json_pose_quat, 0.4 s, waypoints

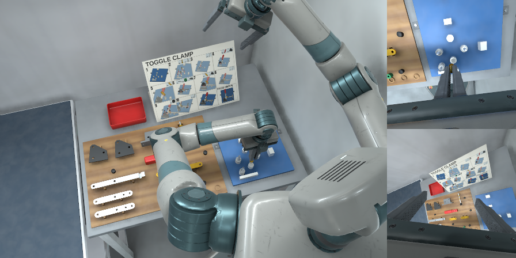R 683 220 557, 23 43 -87, -2 -89 -45, 128. L 485 57 117, -1 1 -100, 38 -92 -1, 6. Camera -100 211 1292, 50 8 -86, 13 -99 -1
{"right": {"position": [0.683, 0.220, 0.557], "rotation": [0.226, -0.967, 0.038, -0.112], "gripper": 0.128}, "left": {"position": [0.485, 0.057, 0.117], "rotation": [0.005, -0.981, -0.194, 0.006], "gripper": 0.006}}

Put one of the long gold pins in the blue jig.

{"right": {"position": [0.683, 0.221, 0.557]}, "left": {"position": [0.489, 0.052, 0.077], "rotation": [0.002, -0.981, -0.194, 0.002], "gripper": 0.000}}
